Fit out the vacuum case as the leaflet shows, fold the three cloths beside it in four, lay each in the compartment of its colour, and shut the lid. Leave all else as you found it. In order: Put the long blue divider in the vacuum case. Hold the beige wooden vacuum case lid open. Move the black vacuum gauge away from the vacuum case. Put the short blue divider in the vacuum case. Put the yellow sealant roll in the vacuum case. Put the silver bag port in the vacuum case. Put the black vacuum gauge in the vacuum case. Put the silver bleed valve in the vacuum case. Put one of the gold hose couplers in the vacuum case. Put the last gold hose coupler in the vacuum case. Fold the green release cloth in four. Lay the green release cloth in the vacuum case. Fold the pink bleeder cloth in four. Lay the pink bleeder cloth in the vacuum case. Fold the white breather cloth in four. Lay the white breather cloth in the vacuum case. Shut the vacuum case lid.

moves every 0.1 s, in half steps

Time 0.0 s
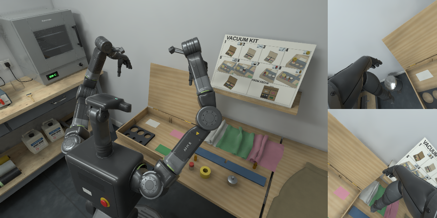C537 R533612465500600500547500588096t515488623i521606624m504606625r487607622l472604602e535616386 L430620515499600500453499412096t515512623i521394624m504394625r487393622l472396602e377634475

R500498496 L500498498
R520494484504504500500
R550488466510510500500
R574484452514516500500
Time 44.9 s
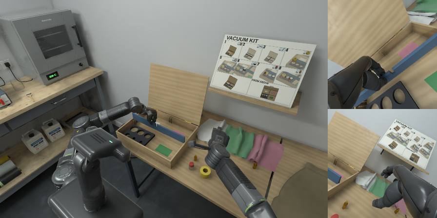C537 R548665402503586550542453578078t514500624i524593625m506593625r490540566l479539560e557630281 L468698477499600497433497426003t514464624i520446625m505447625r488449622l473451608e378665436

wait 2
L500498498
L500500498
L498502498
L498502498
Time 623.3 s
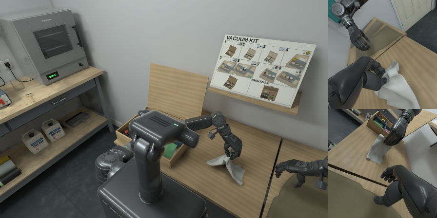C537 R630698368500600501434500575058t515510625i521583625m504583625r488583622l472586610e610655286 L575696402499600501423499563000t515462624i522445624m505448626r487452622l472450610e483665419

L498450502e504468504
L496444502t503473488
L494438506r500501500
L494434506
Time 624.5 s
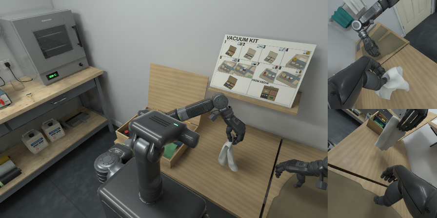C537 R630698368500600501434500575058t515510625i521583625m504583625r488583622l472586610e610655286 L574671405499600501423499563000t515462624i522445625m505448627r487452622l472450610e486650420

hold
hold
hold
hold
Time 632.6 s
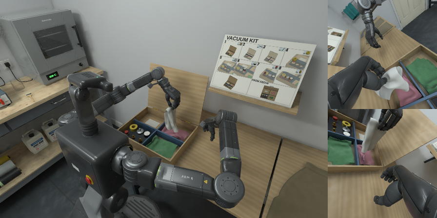C537 R549678426500600500476500597058t515510625i521583625m504583625r488583622l472586610e542646330 L502664472499600501419498559000t515462624i522445625m505448627r487452622l472450610e415648489

L476508516488500482500
L468512522484500478500
L470510522484500476500m500512494
L472512520484500476500
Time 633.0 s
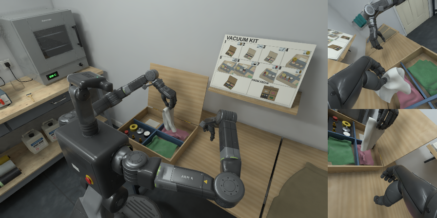C537 R549678427500600500476500597058t515510625i521583625m504583625r488583622l472586610e542646330 L498666475514599491420516558000t515462624i522445625m505448627r487452622l472450610e405658493

L472512518484500478500
L472512518484502478500
L474512520484500478500i498513495
L474512522484500478500
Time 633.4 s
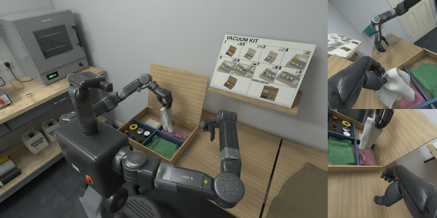C537 R549678426500600500476500597058t515510625i521583625m504583625r488583622l472586610e542646330 L494668478527594482424533556000t515461624i522445625m504448627r487452622l472450610e396669494

L474512520486500480500l500501500
L482508512490500486500i500514494
Lt504473488
hold
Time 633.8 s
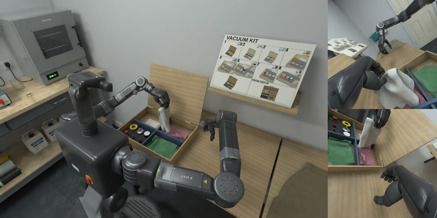C537 R549678427500600500476500597058t515510625i521583625m504583625r488583622l472586610e542646330 L490671482538588474428547552000t515461624i521445625m504448627r487452622l472451610e390675493

hold
hold
hold
hold
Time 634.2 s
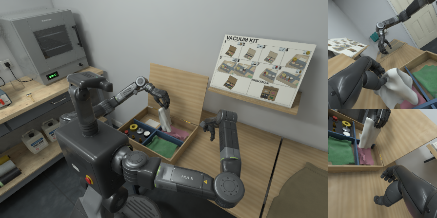C537 R550678426500600500476500597058t515510625i521583625m504583625r488583622l472586610e542646330 L491671481538589474428546552000t515461624i521445625m504448627r487452622l472451610e390675493

hold
hold
hold
hold
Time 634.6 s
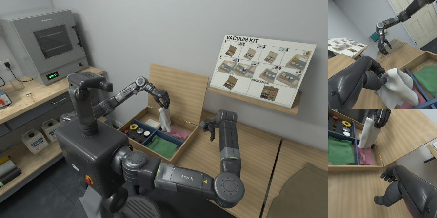C537 R549678426500600500476500597058t515510625i521583625m504583625r488583622l472586610e542646330 L491671481538589474428546552000t515461624i521445625m504448627r487452622l472451610e391675493

hold
hold
hold
hold
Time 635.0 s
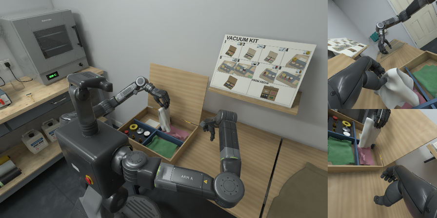C537 R549678426500600500476500597058t515510625i521583625m504583625r488583622l472586610e542646330 L491671481538589474428546552000t515461624i521445625m504448627r487452622l472451610e391675493

hold
hold
hold
hold
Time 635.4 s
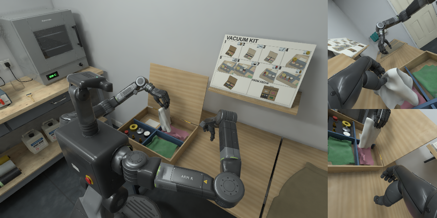C537 R549678426500600500476500597058t515510625i521583625m504583625r488583622l472586610e542646330 L491671481538589474428546552000t515461624i521445625m504448627r487452622l472451610e391675493

L498508500
L498518500
L500524498
L498522500
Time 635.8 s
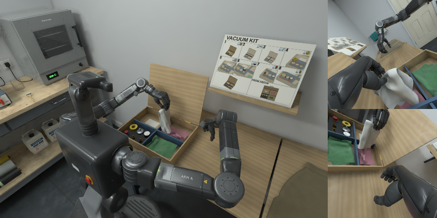C537 R549678426500600500476500597058t515510625i521583625m504583625r488583622l472586610e542646330 L491674481538589474428546552000t515461624i521445625m504448627r487452622l472451610e390677493

L492516504
L482508510
L478504514
L476504514
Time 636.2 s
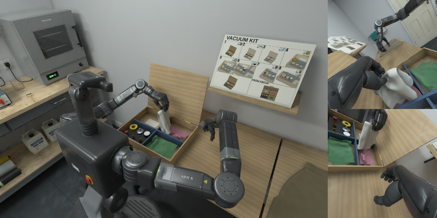C537 R549678426500600500476500597058t515510625i521583625m504583625r488583622l472586610e542646330 L489677483538589474428546552000t515461624i521445625m504448627r487452622l472451610e388678492

L476506514
L478506514
L478506514
L476506516e482496504
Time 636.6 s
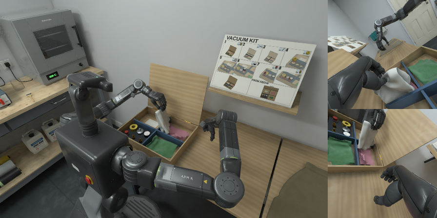C537 R549678426500600500476500597058t515510625i521583625m504583625r488583622l472586610e542646330 L484678486538589474428546552000t515461624i521445625m504448627r487452622l472451610e384679492

L474510518502502502500
L472514518
L472516518502500504500
L472516518502500504500
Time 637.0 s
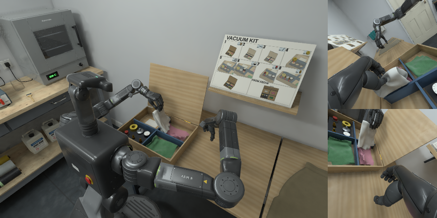C537 R549678426500600500476500597058t515510625i521583625m504583625r488583622l472586610e542646330 L479682490537590474428545553000t515461624i521445625m504448627r487452622l472451610e380679493

L470516518502500504500
L470516518502500504500
L470516518504500504500
L472516518504500504500
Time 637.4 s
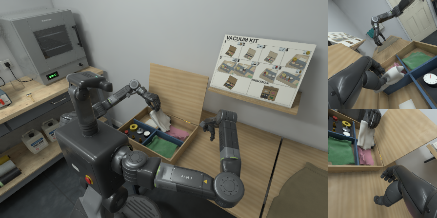C537 R549678426500600500476500597058t515510625i521583625m504583625r488583622l472586610e542646330 L474685494534591476427541554000t515461624i521445625m504448627r487452622l472451610e376680493

L474518518504500506500
L476520516504500508500
L476520514506500508500
L476520514506500508500
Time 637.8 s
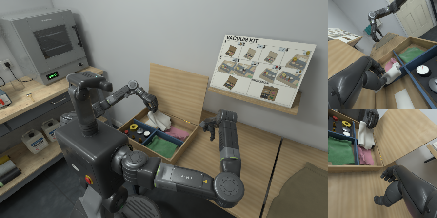C537 R549678426500600500476500597058t515510625i521583625m504583625r488583622l472586610e542646330 L469690498529593479425536555000t515461624i521445625m504448627r487452622l472451610e373679493

L476520514506500508500
L476520514506500508500
L476520514506500508500
L476518514506500508500
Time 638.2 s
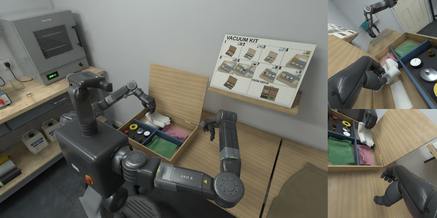C537 R549678426500600500476500597058t515510625i521583625m504583625r488583622l472586610e542646330 L464695501524596483423529557000t515461624i521445625m504448627r487452622l472451610e370679493

L478516514506500508500
L480514512506500508500
L484514510506500506500
L484512510506500506500
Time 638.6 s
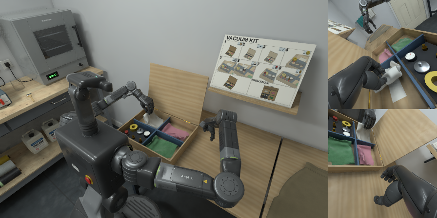C537 R549678426500600500476500597058t515510625i521583625m504583625r488583622l472586610e542646330 L460698504519597487421523558000t515461624i521445625m504448627r487452622l472451610e369678494

L484514510506500508500
L484514512506500508500
L484514510506500508500
L484512510506500508500
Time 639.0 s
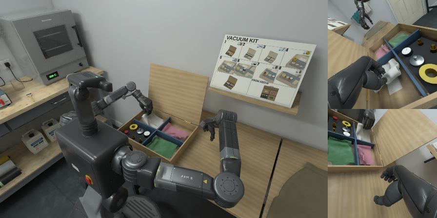C537 R549678427500600500476500597058t515510625i521583625m504583625r488583622l472586610e542646330 L457702507513599492420516559000t515461624i521445625m504448627r487452622l472451610e368678494

L490506506
hold
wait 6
L496500500
L494502502502500502500
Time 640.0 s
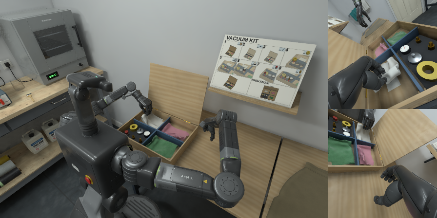C537 R549678426500600500476500597058t515510625i521583625m504583625r488583622l472586610e542646330 L456703508511599493420513559000t515461624i521445625m504448627r487452622l472451610e367677494

L492504504502500504500
L492506504504500506500
L490506506
L490504506504500504500
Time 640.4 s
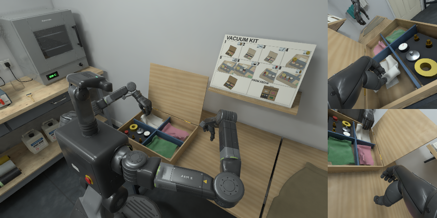C537 R549678426500600500476500597058t515510625i521583625m504583625r488583622l472586610e542646330 L454704509508600495420509559000t515461624i521445625m504448627r487452622l472451610e367677494

L492504504504500504500
L492506504504500504500
L492506504504500504500
L492504506504500504500
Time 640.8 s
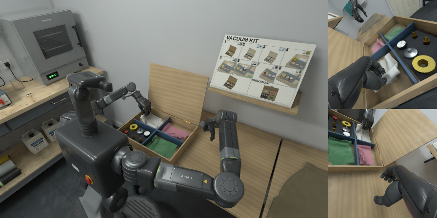C537 R549678426500600500476500597058t515510625i521583625m504583625r488583622l472586610e542646330 L453706510505600498420505559000t515461624i521445625m504448627r487452622l472451610e367677494

L492504506502500504500e498490504
L492506506502500504500
L492506504504500504500
L492506504504500506500
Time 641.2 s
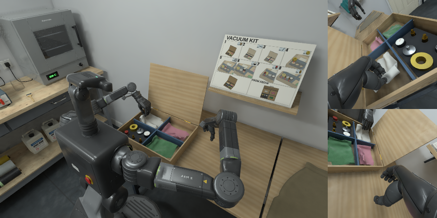C537 R549678427500600500476500597058t515510625i521583625m504583625r488583622l472586610e542646330 L451708511502600500420502559000t515461624i521445625m504448627r487452622l472451610e366675495

L492506504504500506500
L494506502504500506500
L496508502504500506500
L496508502506500506500
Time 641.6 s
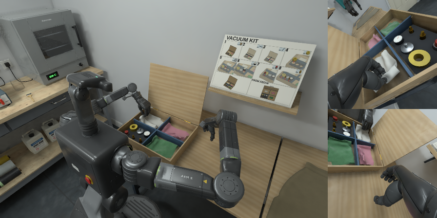C537 R549678427500600500476500597058t515510625i521583625m504583625r488583622l472586610e542646330 L450709512497600503420496559000t515461624i521445625m504448627r487452622l472451610e367675495

L496508504506500506500
L496508504504500506500
L496508502504500506500
L496508502504500506500
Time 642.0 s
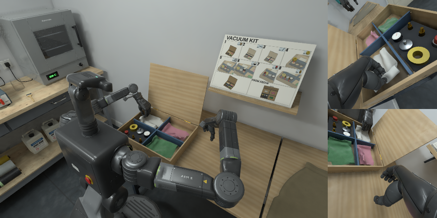C537 R549678427500600500476500597058t515510625i521583625m504583625r488583622l472586610e542646330 L450712513493600506420491559000t515461624i521445625m504448627r487452622l472451610e368675495

L498510500
L500510498502498502500
L500510496
L500510496502500502500
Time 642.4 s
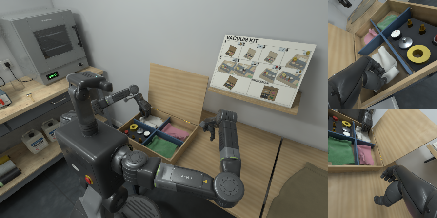C537 R549678427500600500476500597058t515510625i521583625m504583625r488583622l472586610e542646330 L450714513491599508420488558000t515461624i521445625m504448627r487452622l472451610e368675495

L500508498
hold
hold
hold
L500498498t503475489i499512495m501510495r501500500l500498500
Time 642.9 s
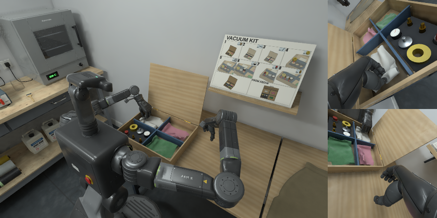C537 R549678426500600500476500597058t515510625i521583625m504583625r488583622l472586610e542646330 L450715513490599508420487559000t515461624i521445625m504448627r487452622l472451610e369676495

L502496496t501488495i499503498m500501497r500492500l499494500
L504496496t500505499i500492500m500489498r499482502l499483500
L502496496t500513501i500488501m500485499r500478501l499481501
L502498496t500515501i500488501m501486499r500487500l501487500
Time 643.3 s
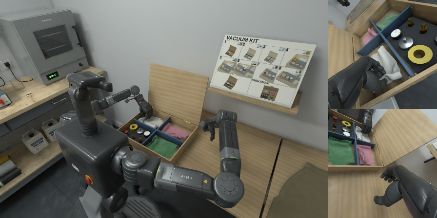C537 R549678426500600500476500597058t515510625i521583625m504583625r488583622l472586610e542646330 L451715512490599508420487559017t515468624i521436625m504436625r487433623l471434610e369676495

L502498496t500511501r501495498l501493499
Lt500504500i500498500m500498500l501497499
hold
Lt500499500
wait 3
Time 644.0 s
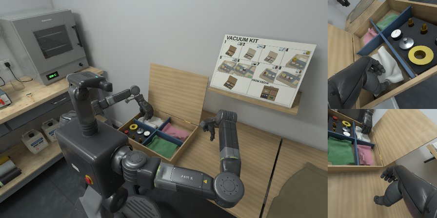C537 R549678426500600500476500597058t515510625i521583625m504583625r488583622l472586610e542646330 L452715512490599508420487559028t515474624i521432626m504432625r488431621l472430609e370676495

L498488498
L498480498
L500474500
L500476498
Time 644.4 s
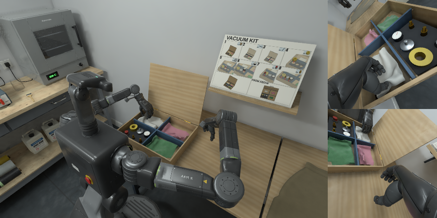C537 R549678426500600500476500597058t515510625i521583625m504583625r488583622l472586610e542646330 L452712512490599508420487558027t515474624i521432626m504432625r488431621l472430609e370675495

L500476498
L498476498
L498474500
L500474500
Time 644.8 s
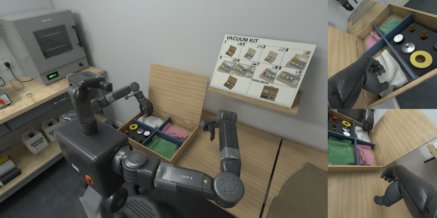C537 R549678426500600500476500597058t515510625i521583625m504583625r488583622l472586610e542646330 L452707512490599508420487559027t515474624i521432626m504432625r488431621l472430609e370673496

L508472498498498496500
L516468496494498492500
L520464494494498490500
L520464494494496490500
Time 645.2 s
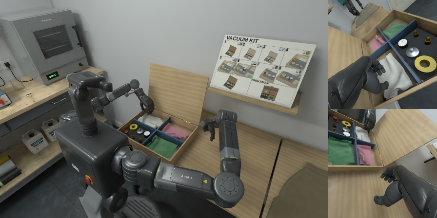C537 R549678427500600500476500597058t515510625i521583625m504583625r488583622l472586610e542646330 L455701511494600505419492558027t515474624i521432626m504432625r488431621l472430609e372671496

L520464494494496490500
L518468496494498490500
L510478498496498494500
hold
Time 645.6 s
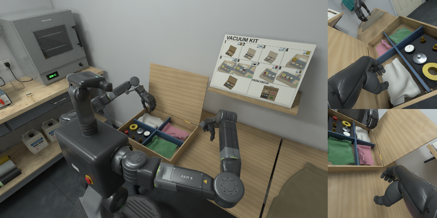C537 R549678426500600500476500597058t515510625i521583625m504583625r488583622l472586610e542646330 L459695510500600501417499556027t515474624i521432626m504432625r488431621l472430609e375671497

hold
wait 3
L496500500
hold
hold
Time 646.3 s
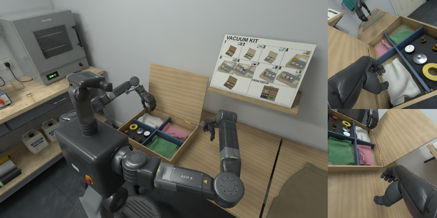C537 R549678426500600500476500597058t515510625i521583625m504583625r488583622l472586610e542646330 L459695510500600501417499556027t515474624i521432626m504432625r488431621l472430609e374671497

hold
L506496500500502500500t500506500i500495500m500494500r500495500l500494500
L512496500t500511500i500489500m500489500r500489500l501489500
L516494498500502500500t500516500i500484500m500484500r500484500l500484500
L516494498500502500500t500518500i500482500m500483500r500482500l500484499
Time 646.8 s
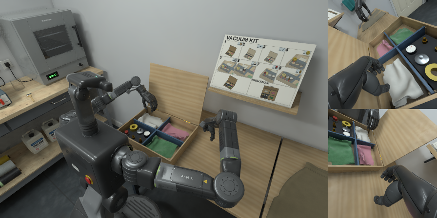C537 R549678426500600500476500597058t515510625i521583625m504583625r488583622l472586610e542646330 L461695510500600501418499557047t515484624i521422626m504422625r488421622l473419610e377670497

L518494500t500519500i500482500m500482500r500482500l500485497
L516496500500502500500t500513500
L516494500500504500500l500495498
L514494500
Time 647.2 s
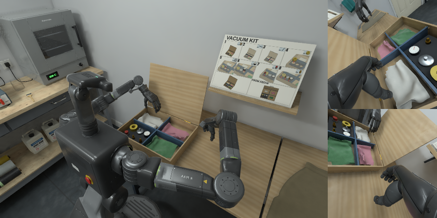C537 R549678426500600500476500597058t515510625i521583625m504583625r488583622l472586610e542646330 L465694510500600501419499558081t515501624i521405626m504405625r487404622l472405607e382669497

L508496500
hold
hold
hold
Lt505497501i500497499m500499500
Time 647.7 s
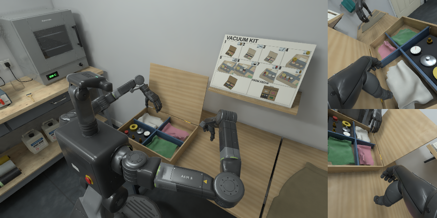C537 R549678426500600500476500597058t515510625i521583625m504583625r488583622l472586610e542646330 L467694510500600501419499559083t515502624i521404626m504404625r487404622l472403606e383669497

Lt532479500i501484495m500491500r500496500l500499500
Lt554452487i503470487m500474497r499488498l498495498
Lt552427468i505462478m500460490r497469490l494487492
Lt519418454i505468476m501455479r496463483l490480486
